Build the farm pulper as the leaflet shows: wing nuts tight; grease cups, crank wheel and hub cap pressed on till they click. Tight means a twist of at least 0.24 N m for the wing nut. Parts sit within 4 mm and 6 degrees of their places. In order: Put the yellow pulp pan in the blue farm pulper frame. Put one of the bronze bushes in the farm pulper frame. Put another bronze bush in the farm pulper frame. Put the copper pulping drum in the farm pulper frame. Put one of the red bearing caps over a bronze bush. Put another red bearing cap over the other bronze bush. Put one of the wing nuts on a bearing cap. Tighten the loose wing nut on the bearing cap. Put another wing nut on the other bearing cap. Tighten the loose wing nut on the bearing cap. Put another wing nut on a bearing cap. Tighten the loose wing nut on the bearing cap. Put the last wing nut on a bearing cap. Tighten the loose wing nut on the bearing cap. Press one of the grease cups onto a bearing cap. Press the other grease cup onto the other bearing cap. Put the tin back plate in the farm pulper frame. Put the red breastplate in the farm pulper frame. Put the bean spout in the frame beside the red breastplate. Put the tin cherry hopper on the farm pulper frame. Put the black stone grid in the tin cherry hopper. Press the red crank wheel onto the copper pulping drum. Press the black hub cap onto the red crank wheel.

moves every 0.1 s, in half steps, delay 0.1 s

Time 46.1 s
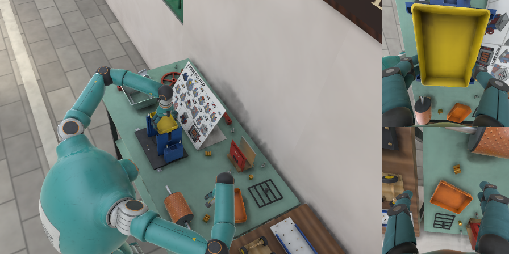C551 R543853421500600500438500578126t500425646i512574647m488574647e529786347 L480846535498600503588500547094t500558646i512447647m488447647e409784553

hold
hold
L498522499
L497548501
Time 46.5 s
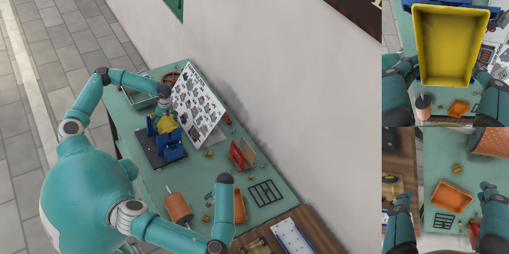C551 R543853421500600500438500578126t500425646i512574647m488574647e529786347 L480846535500600501588500547094t500558646i512447647m488447647e407784553

L498576504
L500590504499500502500
L498594504497500507500
L498588504494500513500
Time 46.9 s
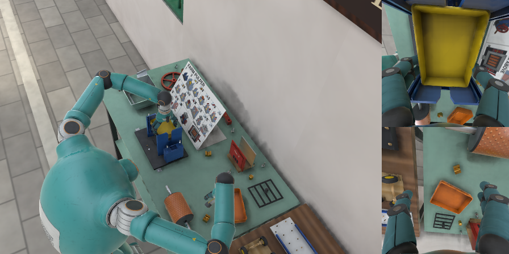C551 R543853421500600500438500578126t500425646i512574647m488574647e529786347 L479861536499600501588501547094t500558646i512447647m488447647e408792554

L500582504492500514500
L502576505492500512500
L500558504497500507500
L497536501
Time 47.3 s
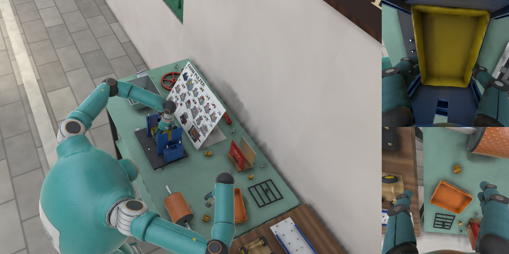C551 R543853421500600500438500578126t500425646i512574647m488574647e529786347 L479879536490599495588511546094t500558646i512447647m488447647e414802552

L497518501e503502499
L499508502
L505502504
L508500506501500498500
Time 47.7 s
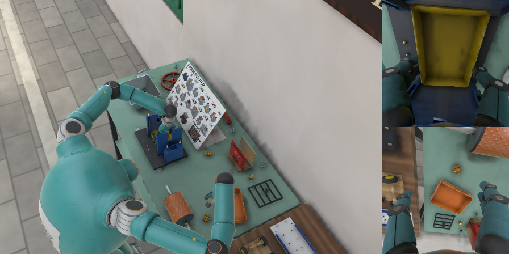C551 R543853421500600500438500578126t500425646i512574647m488574647e529786347 L479884536488599495588513546094t500558646i512447647m488447647e416804551

L505502504506500492500
L497506501510500483500
L495508498507500484500t500474500
L495504498504500491500
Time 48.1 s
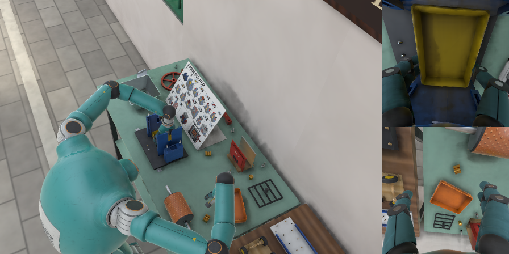C551 R543853421500600501438500578126t500425646i512574647m488574647e529786347 L480886536495600499588505547094t500558646i512447647m488447647e414804552

L496502498502500496500
hold
hold
Lt500479501i500515500m500515500
Lt500493501i500505500m500505500
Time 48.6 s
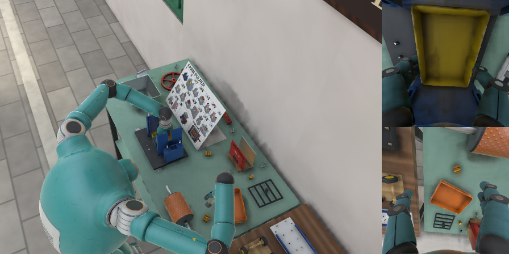C551 R543853421500600500438500578126t500425646i512574647m488574647e529786347 L479886536499600500588501547095t500558646i512447647m488446647e411804553

Lt500501500i500499500m500499500
Lt500502500i500498500m500498500
Lt500503500i500497500m500497500
Lt500504500i500496500m500496500
Lt500505500i500492500m500493500
Lt500503500i500494500
Lt500501500
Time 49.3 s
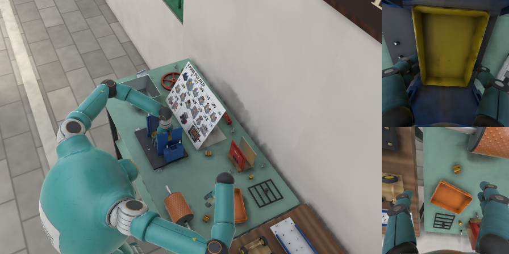C551 R543853421500600500438500578126t500425646i512574647m488574647e529786347 L479886536499600500588501547106t500564646i512441647m488441647e411804553

Lt500499500
Li500499500
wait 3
R501470483 L498482499t500491500i500508500m500508500
R505438465 L498458499t500488500i500511500m500512500
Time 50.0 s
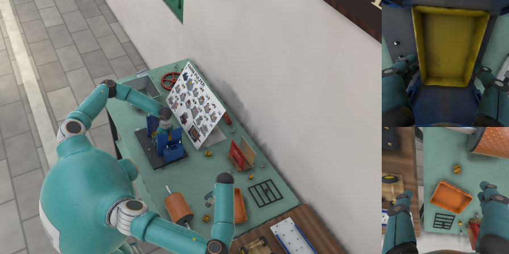C551 R543853421500600500438500578126t500425646i512574647m488574647e529786347 L479886536499600500588501547110t500564645i512437647m488438647e411804553

R511424441 L501432498t500489500i500511500m500512500
R514426421 L499418497t500504500i500511500m500512500
R515430413 L498410499t500508500i500511500m500512500
R512436415 L497408501500500500500i500512500m500512500
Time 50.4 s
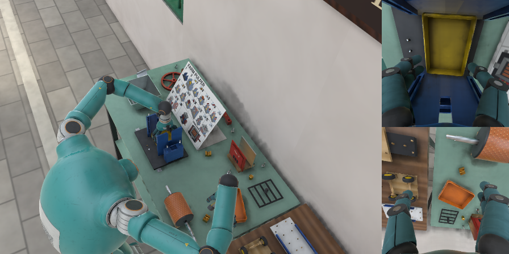C551 R545838409501600501438500578126t500425646i512574647m488574647e521778338 L479873535499600501589500547088t500555646i512449647m488450647e409797554

R509446425 L500408500t500496500i500502500m500502500
R508456438 L503406499t500480500i500509499m500509499
R507476466 L503408499t500488500i500504500m500503500e498450495
R503492488 L504414495500502500500t500486500m500503500
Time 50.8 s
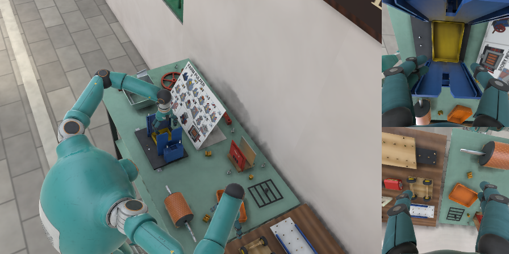C551 R547826393500600501438500578126t500425646i512574647m488574647e509770328 L479853535500600501589500547080t500556646i512458647m488459647e407788554

L518438469500506500500t500498500i500502500m500501500
L534466439500512500500t500486499i500512499m500511499
L549476415500520500500t500500499i500501500m500499500
L559476404500526500500t500496499i500498500m500498500
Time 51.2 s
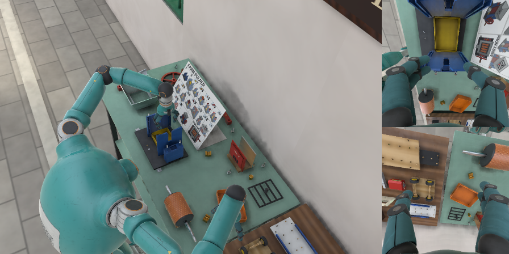C551 R547825391500600500438500578126t500425646i512574647m488574647e508770327 L483840529500600501591500542063t500544646i512464646m488464646e412781551

L561484394498530499500
L559496388498532499500t500498500
L555510387499532497500
L553520388499534497500
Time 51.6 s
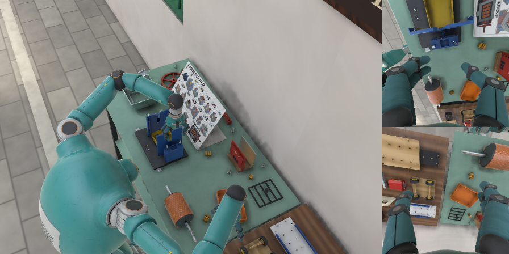C551 R547825391500600500438500578126t500425646i512574647m488574647e508770327 L495836507500600500597500522060t500540645i512463646m488463646e429780542

L548536388499536497500
L546546387499538497500
L547548390499538497500
L548544392499536497500
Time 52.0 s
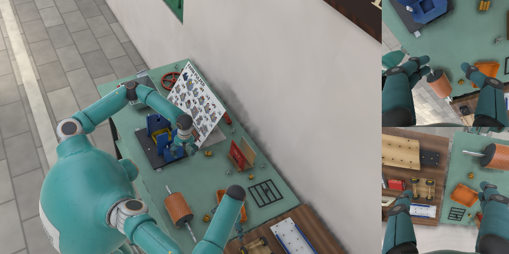C551 R547825391500600500438500578126t500425646i512574647m488574647e508770327 L505843482501600499600499496060t500539645i512462646m488463646e446784528

L548542394500534496500
L548542392498534495500
L547542396500532496500
L547546396499530497500
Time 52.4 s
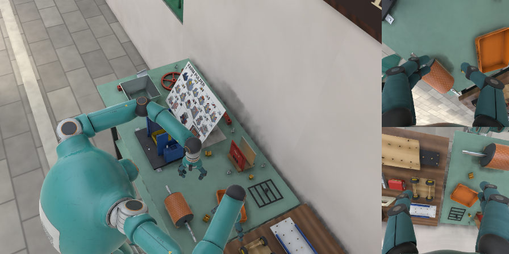C551 R547825391500600500438500578126t500425646i512574647m488574647e508770327 L515853458503600498595497470060t500539645i512462646m488463646e458791509

L546550398499528497500
L545552404500524496500
L533554427500516496500
L519558452499508497500
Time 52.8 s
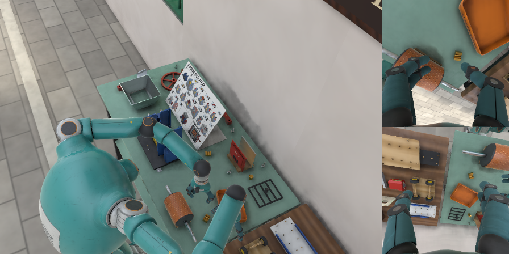C551 R547825391500600500438500578126t500425646i512574647m488574647e508770327 L525863437503600498587496451060t500539645i512462646m488463646e465797484

L507572479
L502580496
L501554503
hold
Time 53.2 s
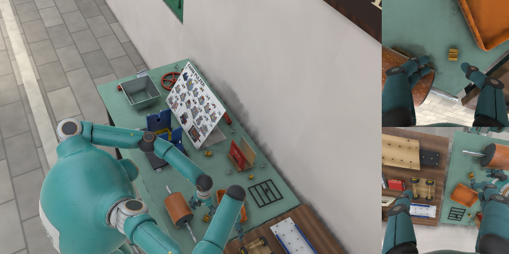C551 R547825391500600500438500578126t500425646i512574647m488574647e508770327 L527878430504600497585495447060t500539645i512462646m488463646e464806474

hold
L499500502
hold
Lt500508500i500508500m500510500
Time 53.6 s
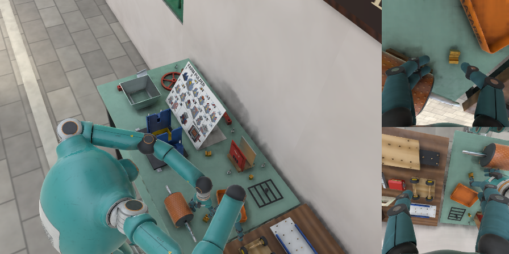C551 R547825391500600501438500578126t500425646i512574647m488574647e508770327 L527880430504600497585495447060t500539645i512462646m488463646e464808474

Li500511502m500510503
Li500516499m500516499
Li500516498m500516498
Li500517497m500518496
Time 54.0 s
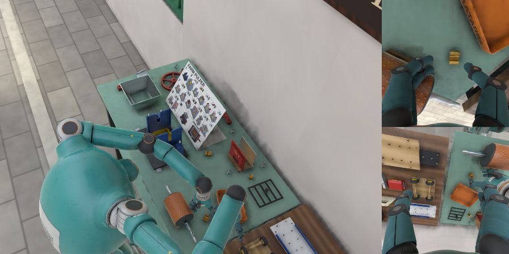C551 R547825391500600500438500578126t500425646i512574647m488574647e508770327 L527881430504600497585495447058t500546645i512471647m488472648e464808474

Li500515497m500516497
Li500515497m500515497
Li500513497m500512497
hold
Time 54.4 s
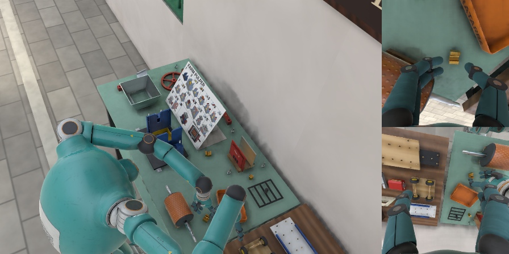C551 R547825391500600500438500578126t500425646i512574647m488574647e508770327 L527881430504600497585495448040t500547645i512490644m488491644e464808474

hold
hold
Li500501500
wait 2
Le501490494
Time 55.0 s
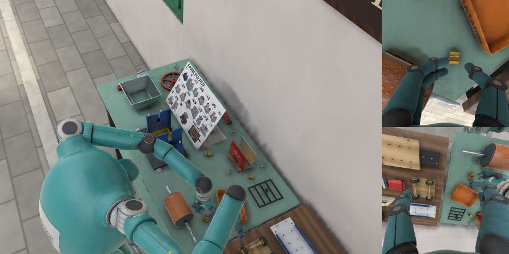C551 R547825391500600500438500578126t500425646i512574647m488574647e508770327 L527881430504600497585495448032t500547645i512499642m488499642e464808474

hold
L501500498e503482493
L501524498500504500500
L504544500502506501500
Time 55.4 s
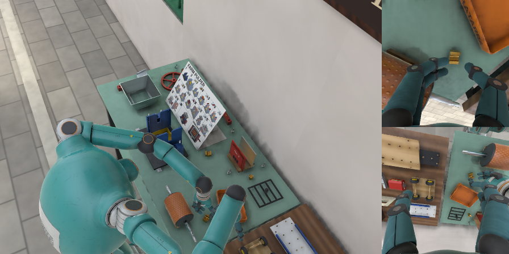C551 R547825391500600500438500578126t500425646i512574647m488574647e508769327 L527881430504600497585495448031t500547645i512499642m488499642e464805473

L503546497500504500500
L503534497
L502524501
L498524499
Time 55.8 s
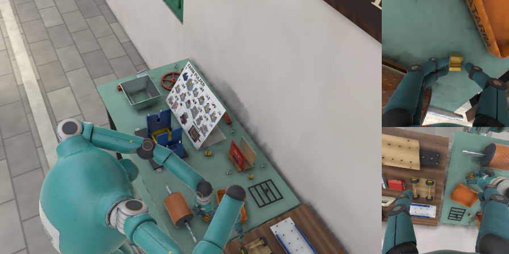C551 R547825391500600500438500578126t500425646i512574647m488574647e508769327 L528889430504600497584495445031t500547645i512499642m488499642e463811468

L499516502
hold
L500502500
hold
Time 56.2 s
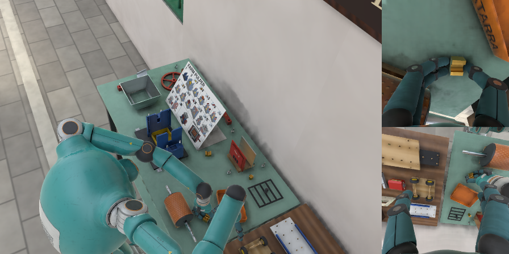C551 R547825391500600500438500578126t500425646i512574647m488574647e508769327 L528892430504600497583495445031t500547645i512499642m488499642e463813467

Lt500493500
Lt500478501
Lt500478501
Lt500478500
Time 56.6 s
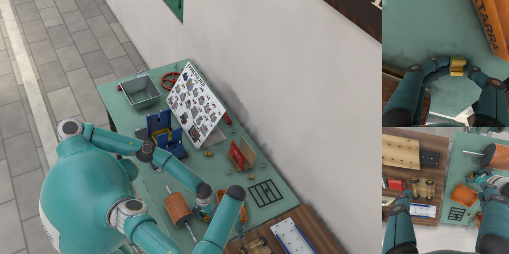C551 R547825391500600500438500578126t500425646i512574647m488574647e508769327 L528893430505600497583495445026t500541645i512499642m488499642e463813466

Lt500476497i500502499m500502500
Lt500474494i500504497m500505498
Li500508496m500509496
Li500513494m500514494
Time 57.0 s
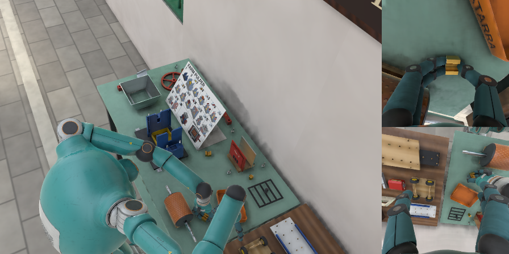C551 R547825391500600500438500578126t500425646i512574647m488574647e508769327 L528892430505600497583494445019t500530647i512494644m488494644e463813467

Li500517491m500517491
Li500518491m500518490
hold
hold
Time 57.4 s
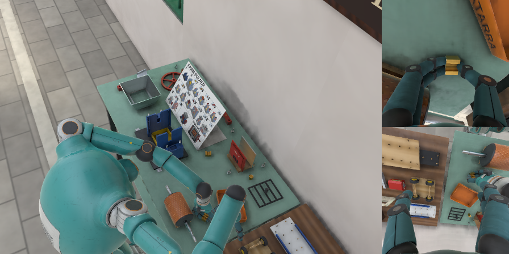C551 R547825391500600500438500578126t500425646i512574647m488574647e508770327 L528892430505600497583494445018t500530647i512495643m488495643e463813467

L502490505
L506474507
L506452505
L501440503
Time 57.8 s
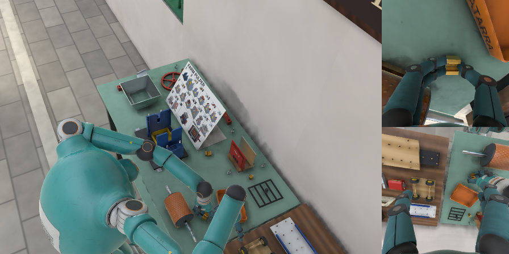C551 R547825391500600500438500578126t500425646i512574647m488574647e508770327 L529890431505600497583494445018t500531648i512496643m488496643e463811468

L499444502502502501500
L498456505502500501500
L490460522499488502500
L480458546499476502500
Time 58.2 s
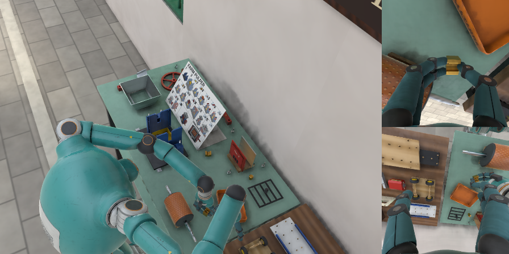C551 R547825391500600501438500578126t500425646i512574647m488574647e508769327 L529878431505600498583495445018t500531648i512497643m488496643e465804472

L472464562498460504500
L468476567500448504500
L471484564499442506500
L473488560500440504500
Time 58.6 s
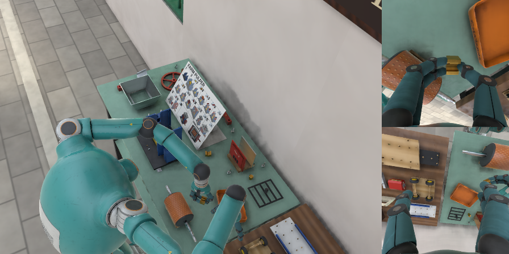C551 R547825391500600501438500578126t500425646i512574647m488574647e508769327 L524871443503600499595497470018t500531648i512497643m488496643e464796489

L475488557502440505500
L473486556502440505500
L474486554502440505500
L476488553503440503500
